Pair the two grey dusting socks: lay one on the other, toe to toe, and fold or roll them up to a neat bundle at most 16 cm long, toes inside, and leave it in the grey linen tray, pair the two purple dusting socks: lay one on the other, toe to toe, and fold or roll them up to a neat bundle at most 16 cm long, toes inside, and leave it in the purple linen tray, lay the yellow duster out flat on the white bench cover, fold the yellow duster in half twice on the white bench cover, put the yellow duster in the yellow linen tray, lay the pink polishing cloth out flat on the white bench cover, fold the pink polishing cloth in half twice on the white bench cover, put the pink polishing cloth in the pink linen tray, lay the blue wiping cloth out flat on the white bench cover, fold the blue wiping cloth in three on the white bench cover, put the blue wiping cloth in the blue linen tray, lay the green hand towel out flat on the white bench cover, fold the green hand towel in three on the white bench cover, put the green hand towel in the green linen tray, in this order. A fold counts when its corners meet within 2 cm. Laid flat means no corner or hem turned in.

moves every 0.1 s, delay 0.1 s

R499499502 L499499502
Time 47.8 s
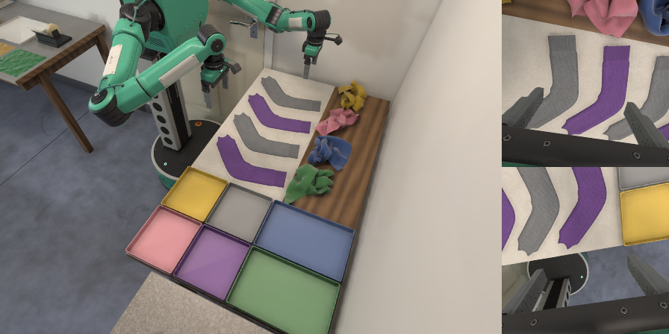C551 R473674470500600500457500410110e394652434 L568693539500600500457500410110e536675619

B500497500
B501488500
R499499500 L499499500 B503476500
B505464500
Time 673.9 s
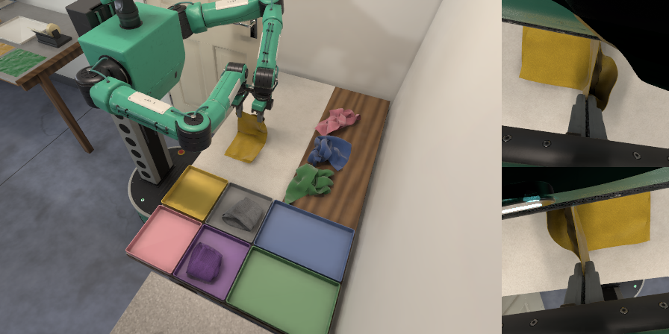C551 R491725502503600499461500408002e459661415 L513723492495600502540500592002e524639579

R493498491504500498500 L496495489504501498500
R492498488505501498500 L495495486504501497500
R492498486505501498500 L494496484505501497500
R491499486506501498500 L494497484506501497500
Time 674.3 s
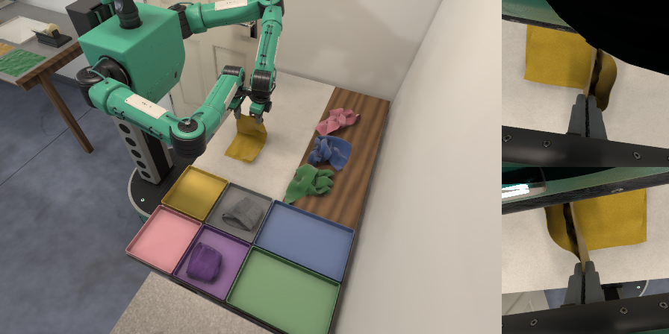C551 R489724497506600504460506409002e456662409 L511722488498600508541494591002e523638572

R491501486506500498500 L494499484506501497500e495496469
R491502485506500498500 L493501484505501497500e494497469
R491504486505500498500 L493504483505500497500
R492506487505500498500 L493506484505500497500
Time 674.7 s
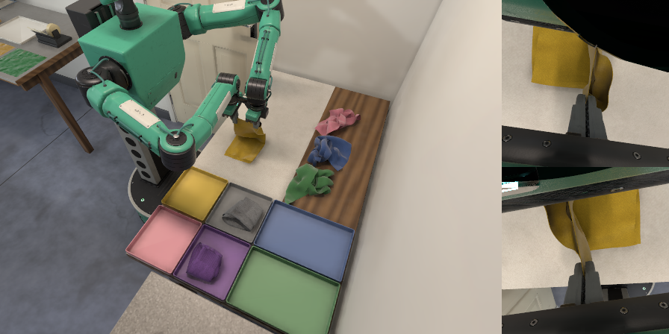C551 R487725491510599512460515410002e448664400 L509722481501599516542485590002e522636560

R493507488505500498500 L494507485505500497500
R493507489505499498500 L495507487504500497500
R493506492504499499500 L496506489503500498500
R494505494503500499500 L497505492502501499500
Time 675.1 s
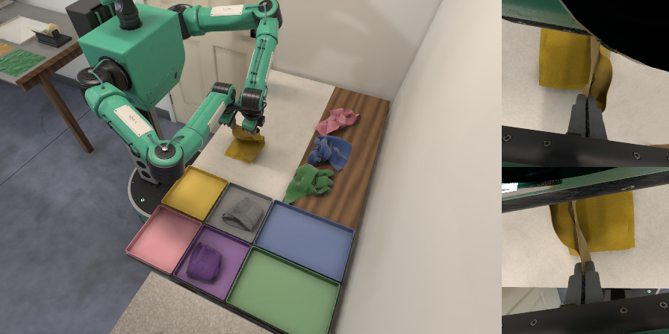C551 R485727486513597519461522411002e440668392 L506725475504597523541478588002e519638549

L499503496501501499500
L501501499500500499500
hold
L501499501
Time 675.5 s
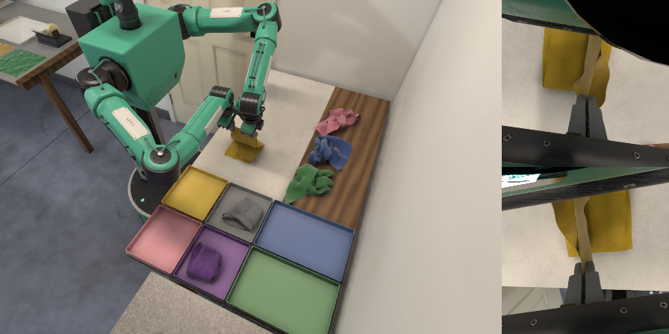C551 R484728484514597521461524411002e437670389 L505726473505597524541476588002e518639545

hold
R497500501
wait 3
R500498505499500501500 L503497504499500500500
R501496509498500502500 L505495508497500500500
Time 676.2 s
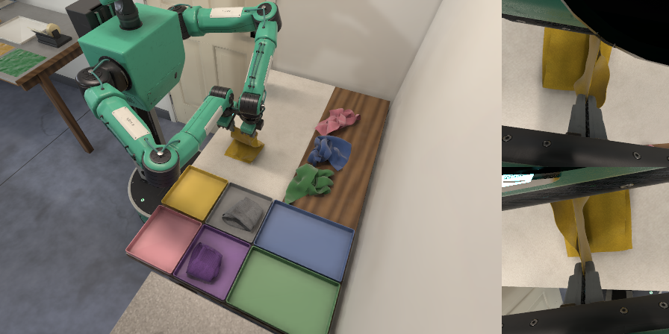C551 R484728484514597521461524411002e437670389 L505726473505597524541476588002e518639545

R503495513497500502500 L507494513496500501500e505495518
R504494516496500502500 L507494515496500501500
R504494517495500502500 L508494516495499501500
R505494517495500502500 L508494518495499502500
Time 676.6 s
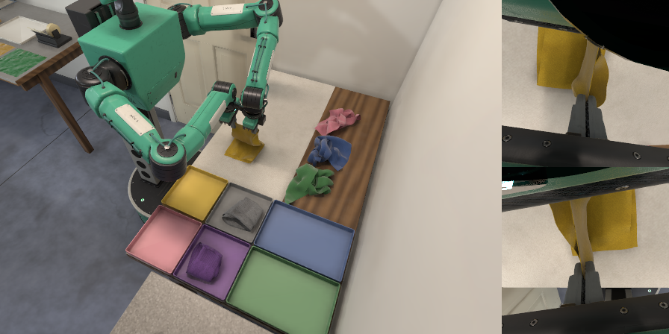C551 R486727488512598517460520411002e443668394 L507724478503598520542480589002e520637552

R506495519495500503500 L510495521495500502500
R507496522495500503500 L511496522494500502500
R507499523494500503500 L511498524494500502500
R507501524494500503500 L511501525494499502500e503504536
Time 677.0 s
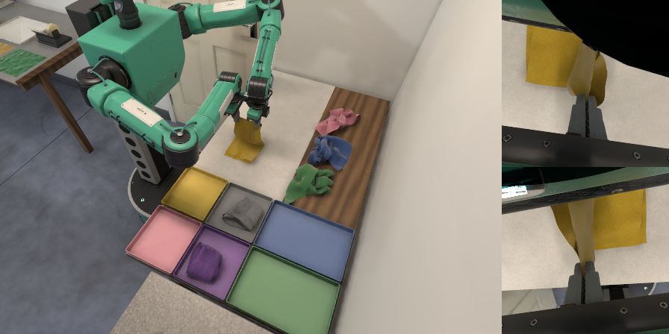C551 R489725496508599510459512409002e452665404 L511723486500599513542488590002e523637565

R507504524495500503500 L511505524494500502500e502505535
R508507523495500502500 L511507523494500502500e501508533
R508509522495500502500 L510510522495500502500
R507511521495500502500 L509512520495499502500
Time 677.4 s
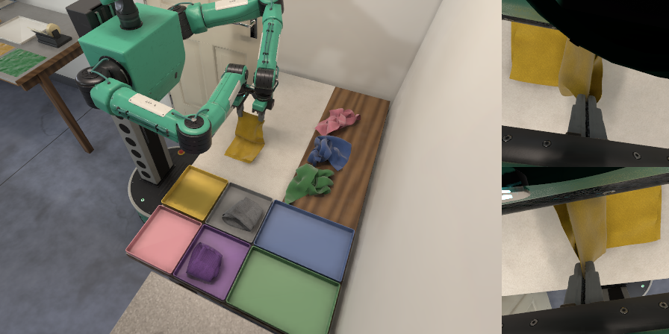C551 R493727505505600502459504409002e460664417 L515724496496600505542497591002e524639580

R506512518496500502500 L508513517496499502500
R505514515497500502500 L507514515497500501500
R504513512497500501500 L506514512497500500500
R502512510497500501500 L505512510497500500500
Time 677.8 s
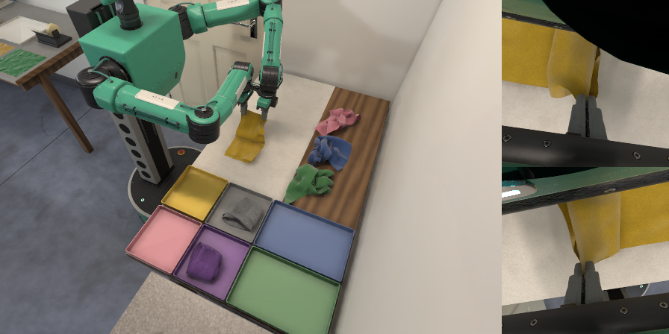C551 R497733513501600495459496409002e466666430 L519731504493600499541503591002e523645592

R501510509 L504510509497500501500
R501507507499500501500 L503508507
R500504504 L502505503
R498501502
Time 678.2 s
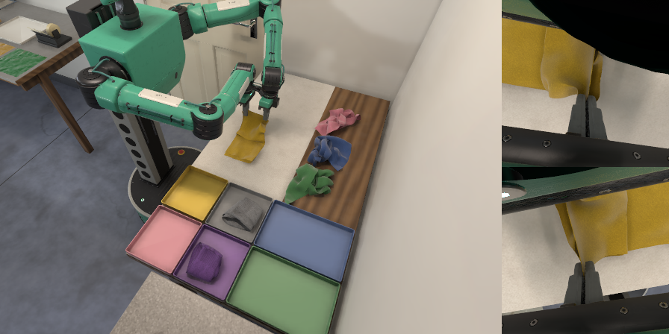C551 R498736516501600493459494409002e467668434 L520735507492600496541507591002e523647596

hold
L499499500
L500499501
R499500503499500501500 L502500503499500500500
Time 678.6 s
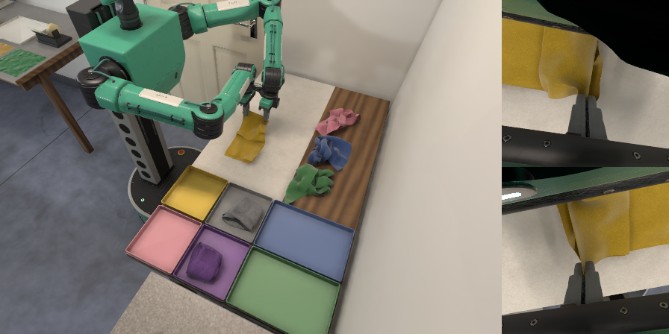C551 R498737517501600493459493409002e467668434 L520735507492600496541507591002e523648597

R500500506498500501500 L503501506498500500500e499501508
R501500510497500501500 L505501509497499501500e498501511
R502500512497500501500 L505501511497499501500
R502502513497500502500 L506503513496500501500
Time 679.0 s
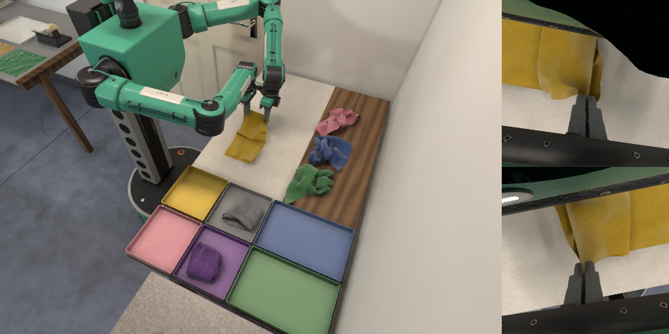C551 R499737519500600490459491409002e468667438 L522736510491599494541509591002e522647600

R502502513497500502500 L507504513496500501500
R502504513 L507505513
R503505513 L507505513
R502506513 L507506512499500499500
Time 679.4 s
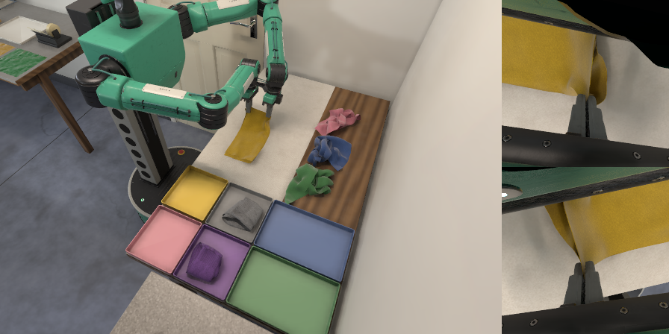C551 R501738524498599486459486410002e470668446 L524737515489599490540514591002e521650607

R501505512500500500500 L506506511
R501504511 L505505509
R500503509 L504503506
L503502503
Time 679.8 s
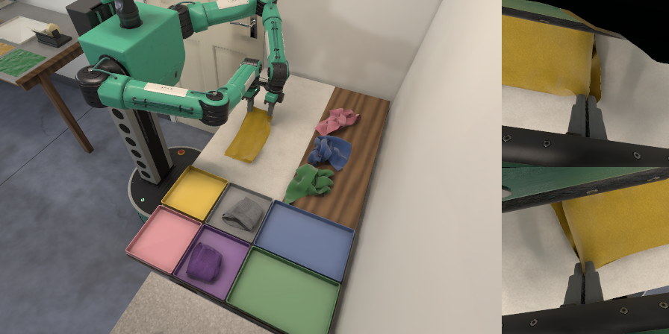C551 R504741529498599486459486410002e471670452 L526740520489599490540514590002e519652612

R497500502
hold
hold
hold
R496496497 L500495496
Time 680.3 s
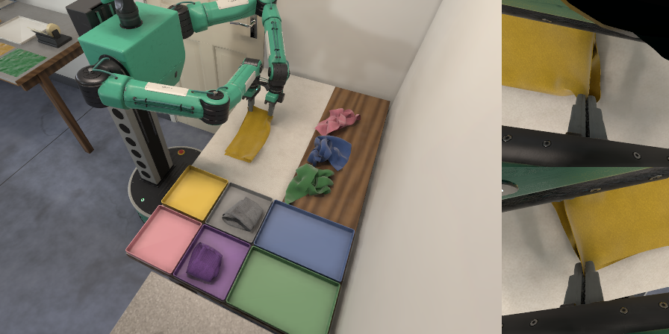C551 R504741530498599486459487410002e471670452 L527741521489599490540514590002e519652612

R494493494 L498491492
R492490490 L496488488501500498500
R491488489501500500500 L494487487e504492486
R490486486 L494485484e504490484
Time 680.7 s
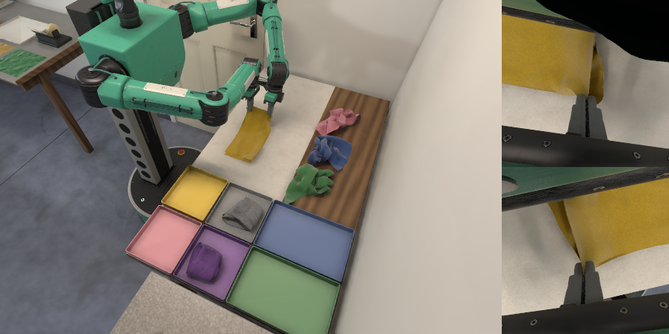C551 R502738526498599487459487410002e470668448 L525737517490599491541512591002e520649609

R490484484501500500500 L493484483501500499500
R489483483502500500500 L492483482
R488481482 L492482480501500499500
R488481481502500500500 L491482479501500498500
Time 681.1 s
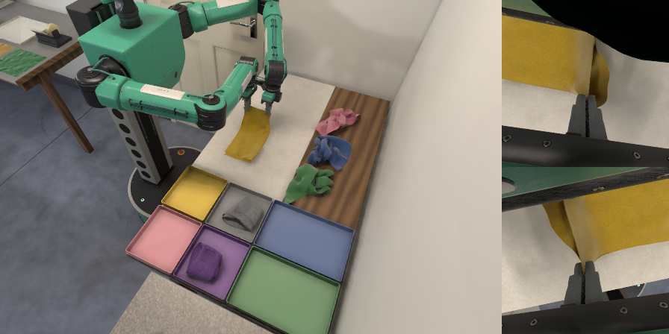C551 R499732519499599489459490409002e468664438 L521730510490599493541511591002e522646602

R488481481502500499500 L491481478502500498500
R489483481502500499500 L491481478502500498500
R489484481502500500500 L492483477502500498500e502488474
R489486481503500500500 L492485479502500498500
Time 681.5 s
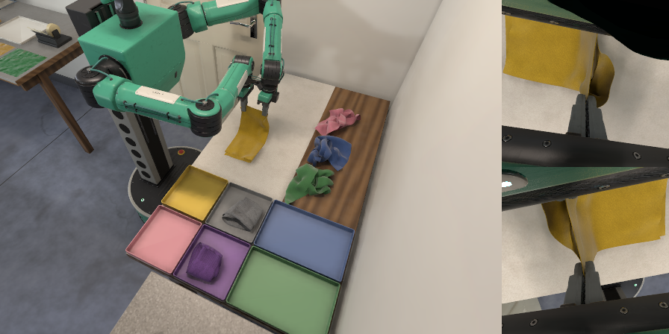C551 R496725512501600491459493409002e466661430 L518724503492600495541508591002e523643595

R489488482503500499500 L491487480503500498500
R489489484503500499500 L492488481503500498500
R490492486503500499500 L493491482503500498500
R492494487503500499500 L495493485502500498500
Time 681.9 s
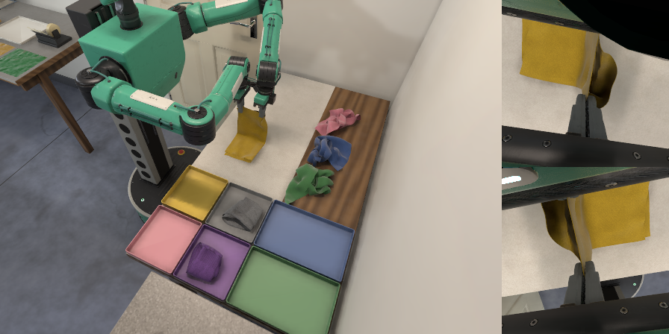C551 R492721504503600496459498409002e461659418 L514719494494600501541502591002e523638583

R493495490 L496494488
R494496494501500500500 L498496493501500499500
L500498497
L501499499
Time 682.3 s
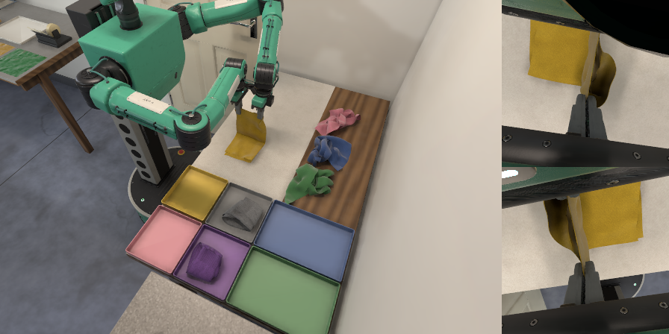C551 R491720501504600498458500409002e459659414 L513718491495600503542500591002e523637578

hold
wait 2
R499501504500499501500 L502502503499499500500
R500502508 L504504506498499501500
R502504511499500501500 L505506510498500501500e501505512
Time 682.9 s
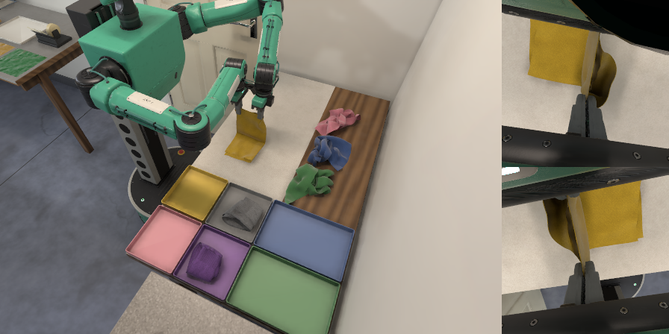C551 R491720501503600498459500409002e459660416 L514718492494600502541500591002e523638580

R503506512498500501500 L506507512498500501500e501505513
R503507514498500501500 L507509513498500502500e501508516
R504508515498500501500 L508511515497500503500e500511518
R505509516498500501500 L508512516497499503500
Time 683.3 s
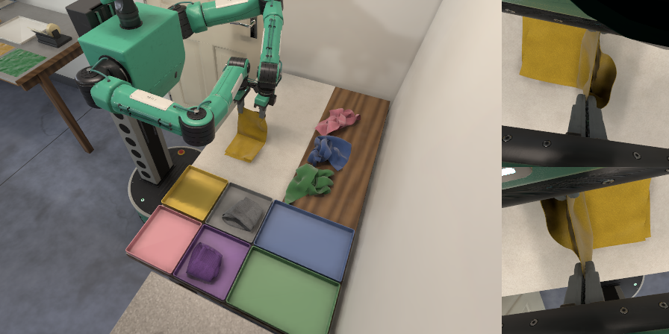C551 R493722506502600496459497409002e462660420 L515721496491600500541504591002e524639585

R505509517497500502500 L509512517497499503500
R505510518497500501500 L509513518497499504500
R505511518497500501500 L509515519497499506500
R505512518497500501500 L509516518498499506500
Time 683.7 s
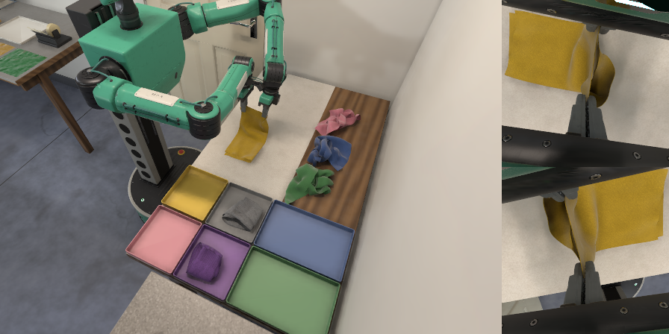C551 R497727513500600491459492409002e467663432 L519727504484599496540510591002e523646596

R506513518497500501500 L508516518498499506500
R505513518497500501500 L507517518498499506500
R505513517497500501500 L507518518497499507500e497514516
R504514517497500500500 L505518516497499507500
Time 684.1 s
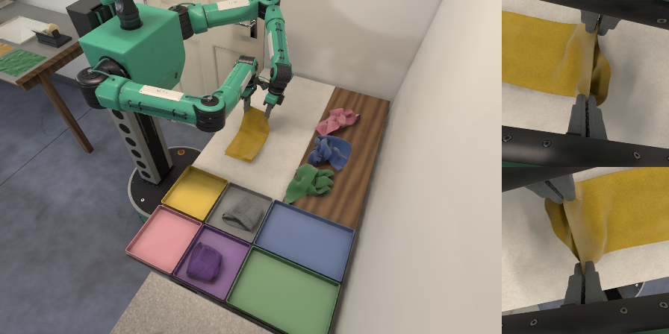C551 R500732519499599487459488410002e469664440 L522733511476597493538516591002e522651602

R502514516497500500500 L503517514497498507500
R501514515497500500500 L501517512497498508500
R501513512497500500500 L501516511497498508500
R501512511497500500500 L501515510497498508500
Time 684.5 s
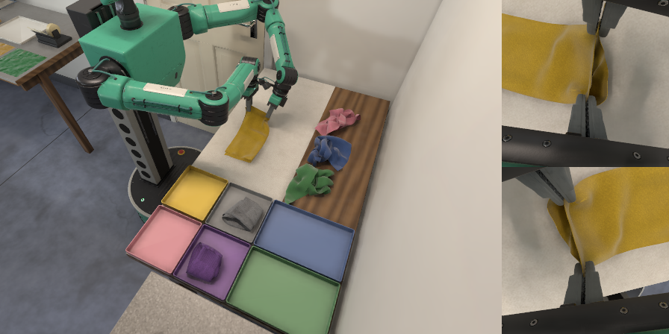C551 R502738526498599483459484410002e471667449 L523741517465593489534523591002e521657608

R500511509497500500500 L500513508497498507500
R500509508 L500511506497498506500
R499507506498500500500 L500509504498498504515
R499504503 L500505502499499502507
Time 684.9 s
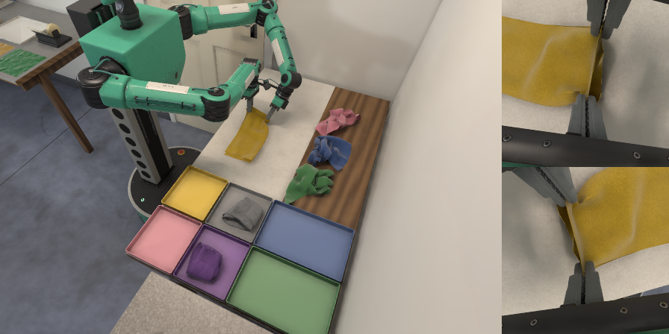C551 R503743530498598479459480411002e471670456 L524747521456588485529530591002e520663611

R499501501 L500500501
L500498501500500500497
L500498501500500500507
L500496501499500501500
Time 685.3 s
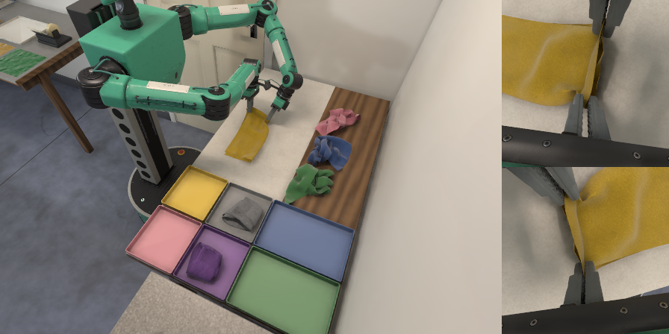C551 R502744531498598478459479411002e471670458 L524748522454587483527532591013e519664611

L501493501499499502503e500498500
L502491503499499503500e500497500
L502489504499499504507
L500489507499498505500
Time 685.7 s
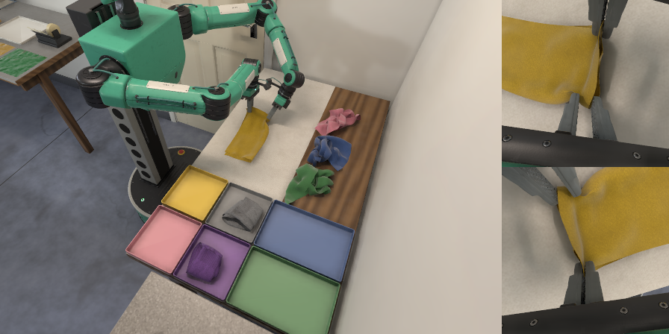C551 R503744531498598478459479411002e471670458 L525746522452586482526533591018e519663612

L498490510499498505507
L496493512498499505500
L495495512498499504506
L495497510499499503500
